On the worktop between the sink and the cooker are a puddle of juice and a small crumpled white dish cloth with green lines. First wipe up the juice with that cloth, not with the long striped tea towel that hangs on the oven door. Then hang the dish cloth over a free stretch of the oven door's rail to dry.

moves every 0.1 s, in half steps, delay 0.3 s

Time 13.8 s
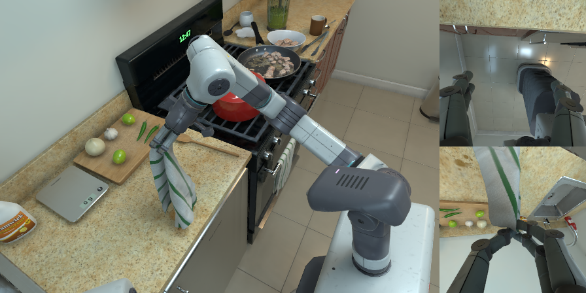C547 R455628372438579495484481403000t500498646i512511644m488506649e544645420 L459658274500600500551500586126t500575645i512426647m488426647e478642192

R504604502498498489500
R503606503499498487500
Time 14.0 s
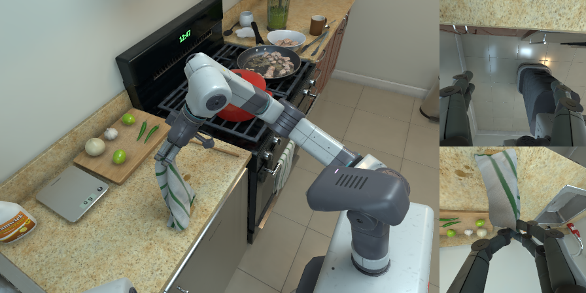C547 R455637372442581494485482403000t500498646i512511644m488506649e544649421 L459658274500600500551500586126t500575645i512426647m488426647e478642192

R503604503498496489500
R503606503497496487500
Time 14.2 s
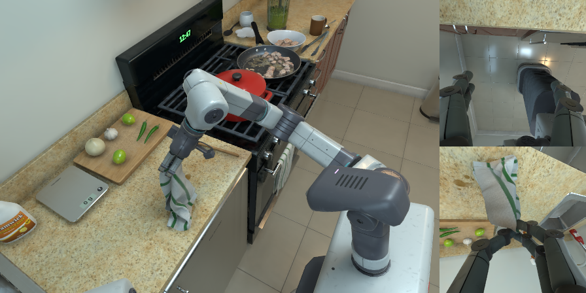C547 R455648372445583492485481403000t500499645i512511644m488506649e545655423 L459658274500600500551500586126t500575645i512426647m488426647e478642192

R503602503498498489500m500484493
R501598501499498490500
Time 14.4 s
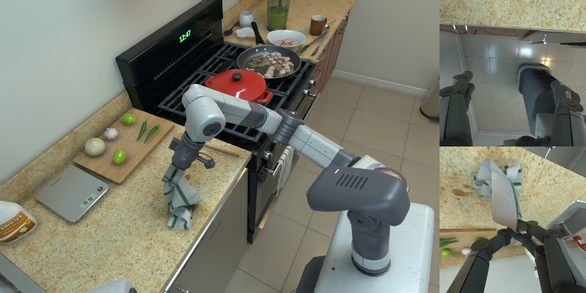C547 R455660372449586492485482403000t500499645i512511644m488506649e546661424 L459658274500600500551500586126t500575645i512426647m488426647e478642192

R503590503498500491500
R504576502499500496500
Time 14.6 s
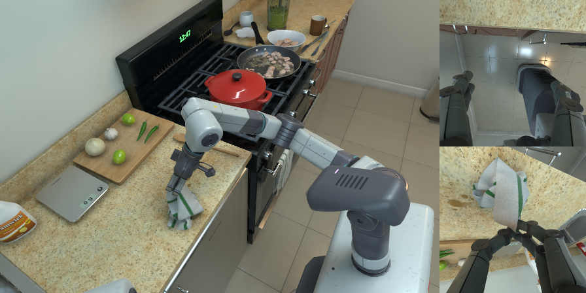C547 R455672373453588490485481403000t500499645i512511644m488506649e548668426 L459658274500600500551500586126t500575645i512426647m488426647e478642192

R503568503500500497500
R499550520
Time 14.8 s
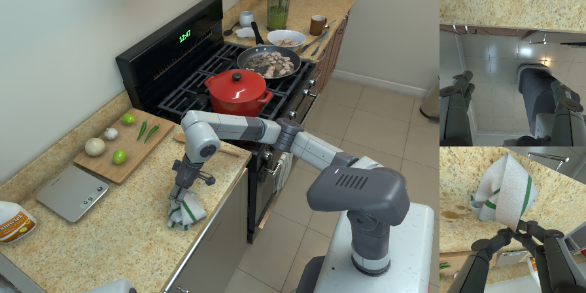C547 R455685373457590489485481403000t500499645i512511644m488507649e549675427 L459658274500600500551500586126t500575645i512426647m488426647e478642192

R492536531
R477518510
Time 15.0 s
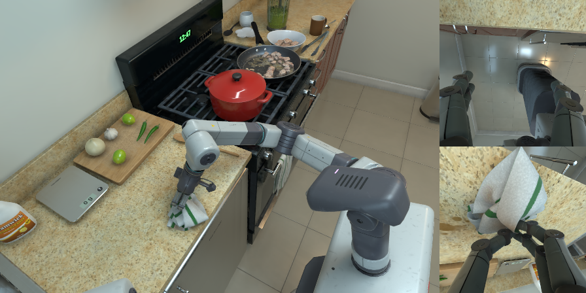C547 R455693373458590489485481403000t500499645i512511644m488507649e551679427 L459658274500600500551500586126t500575645i512426647m488426647e478642192

R463504474
R487498442
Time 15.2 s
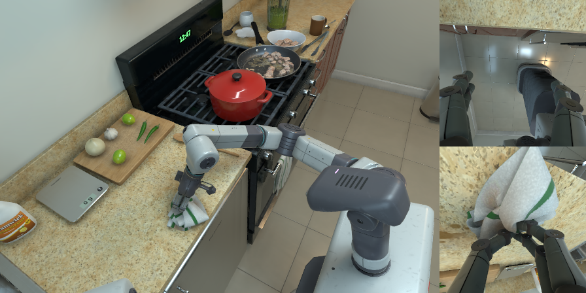C547 R455697376458590489484481403000t500499645i512511644m488507649e553681428 L459658274500600500551500586126t500575645i512426647m488426647e478642192

R521498433
R559496467
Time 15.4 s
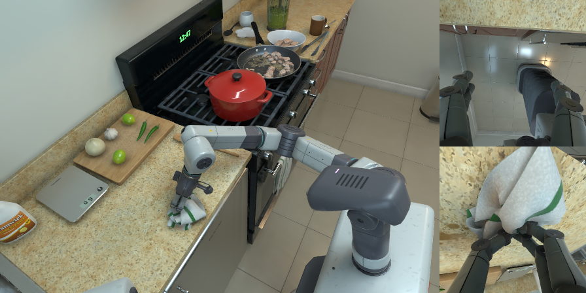C547 R452698375458590489485481403000t500499645i512511644m488507649e552681427 L459658274500600500551500586126t500575645i512426647m488426647e478642192

R577498512
R563498556t500513493i500498499m500483492
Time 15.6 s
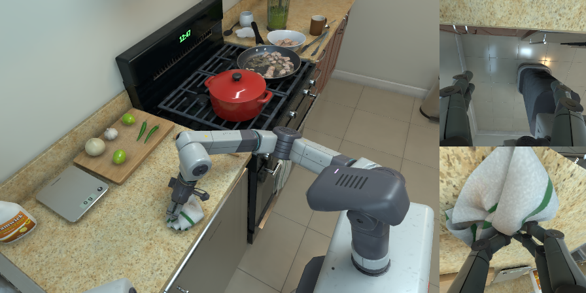C547 R451698369459590489484481403000t500499645i512511644m488507649e548681424 L458658274500600500551500586126t500575645i512426647m488426647e478642192

R533498580
R488498577t500512494m500484493
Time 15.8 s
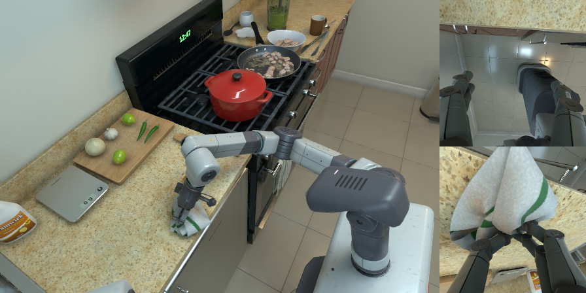C547 R460698367458590490484482403000t500499645i512511644m488507649e552682427 L459658274500600500551500586126t500575645i512426647m488426647e478642192

R451498559i500499500
R427496517
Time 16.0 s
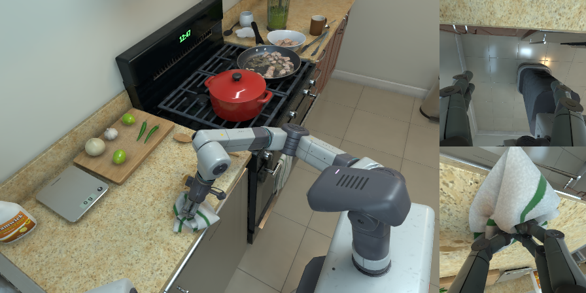C547 R464698376458590489484481403000t500499645i512511644m488507649e559683432 L459658274500600500551500586126t500575645i512426647m488426647e478642193

R422496478
R438498442t500513493i500497499m500483492
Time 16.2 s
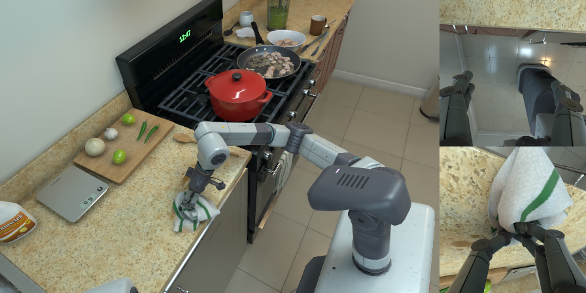C547 R461698381458590489484481403000t500499645i512511644m488507649e559683432 L459658274500600500551500586126t500575645i512426647m488426647e478642192

R462498421t500512494i500498500m500484493
R500496415
